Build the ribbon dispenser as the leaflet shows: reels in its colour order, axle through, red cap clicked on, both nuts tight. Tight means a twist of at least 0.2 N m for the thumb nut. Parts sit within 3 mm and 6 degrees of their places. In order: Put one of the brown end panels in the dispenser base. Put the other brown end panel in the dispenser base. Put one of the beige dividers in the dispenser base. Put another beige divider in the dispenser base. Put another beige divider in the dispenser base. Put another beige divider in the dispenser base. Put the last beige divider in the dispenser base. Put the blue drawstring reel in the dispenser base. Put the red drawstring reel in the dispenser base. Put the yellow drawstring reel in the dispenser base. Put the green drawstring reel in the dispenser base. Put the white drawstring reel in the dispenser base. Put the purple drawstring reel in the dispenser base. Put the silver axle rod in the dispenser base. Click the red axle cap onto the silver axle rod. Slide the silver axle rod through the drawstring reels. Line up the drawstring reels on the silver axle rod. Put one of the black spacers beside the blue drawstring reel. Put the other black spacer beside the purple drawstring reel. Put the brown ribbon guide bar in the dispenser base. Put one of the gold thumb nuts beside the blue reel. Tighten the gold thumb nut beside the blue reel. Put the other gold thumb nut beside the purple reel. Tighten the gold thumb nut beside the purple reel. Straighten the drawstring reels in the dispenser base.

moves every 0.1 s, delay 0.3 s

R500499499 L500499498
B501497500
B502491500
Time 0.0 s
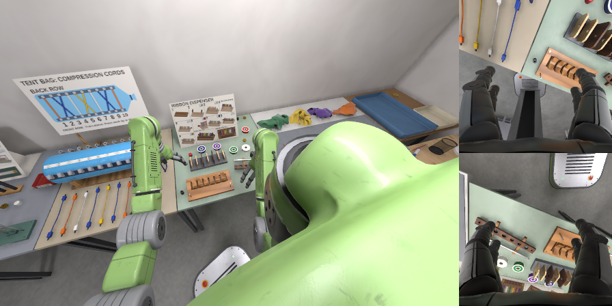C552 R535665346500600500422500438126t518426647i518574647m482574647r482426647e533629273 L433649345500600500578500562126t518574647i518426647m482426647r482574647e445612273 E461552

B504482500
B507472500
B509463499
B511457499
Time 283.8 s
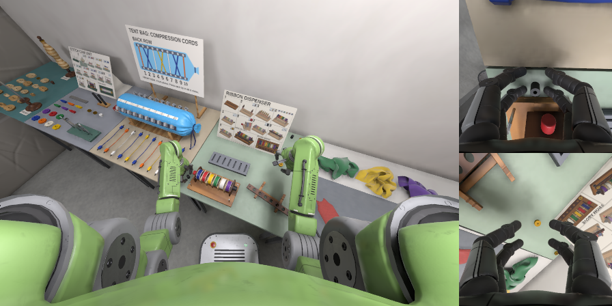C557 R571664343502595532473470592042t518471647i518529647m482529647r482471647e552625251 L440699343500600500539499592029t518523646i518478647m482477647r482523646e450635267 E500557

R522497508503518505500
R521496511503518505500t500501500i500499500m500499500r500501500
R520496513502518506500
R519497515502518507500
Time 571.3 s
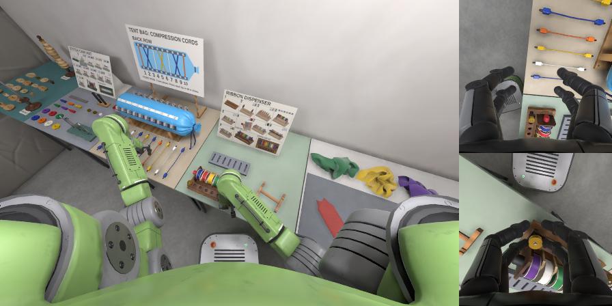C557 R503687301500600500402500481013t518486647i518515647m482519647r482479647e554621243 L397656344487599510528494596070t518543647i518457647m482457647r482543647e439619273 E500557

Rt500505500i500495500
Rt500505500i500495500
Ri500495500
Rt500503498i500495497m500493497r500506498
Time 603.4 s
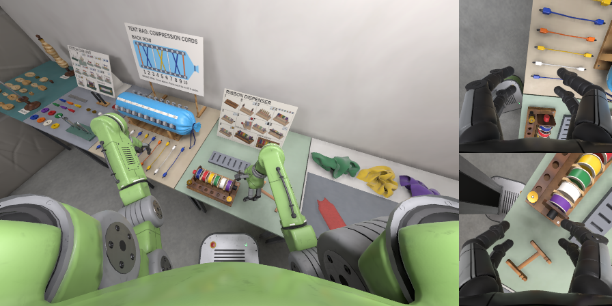C557 R523666310473596491470500595083t518450647i518550647m482550647r482450647e552612240 L397655344487599510528494596070t518543647i518457647m482457647r482543647e439617273 E500557

R504500498500499500500
hold
hold
hold
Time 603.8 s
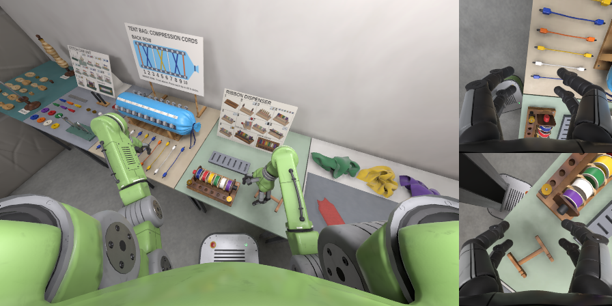C557 R528666308471595488463500593084t518450647i518550647m482550647r482450647e552611238 L397654344487599510528494596070t518543647i518457647m482457647r482543647e439617273 E500557

hold
hold
hold
hold
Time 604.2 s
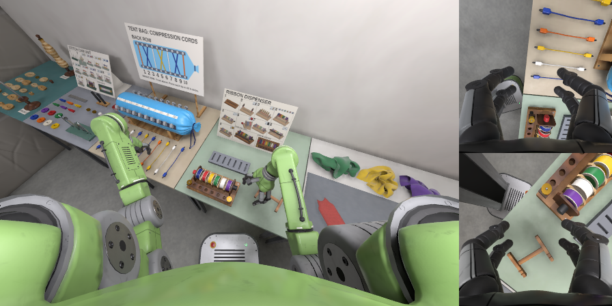C557 R528666308471595489463500593084t518450647i518550647m482550647r482450647e552611238 L397654344487599510528494596070t518543647i518457647m482457647r482543647e439617273 E500557

hold
hold
hold
hold
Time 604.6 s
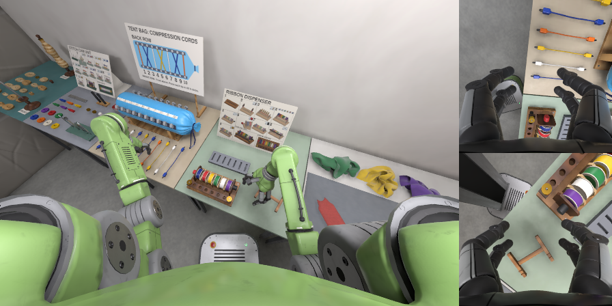C557 R528666308471595489463500593084t518450647i518550647m482550647r482450647e552611238 L397654344487599510528494596070t518543647i518457647m482457647r482543647e439617273 E500557

done
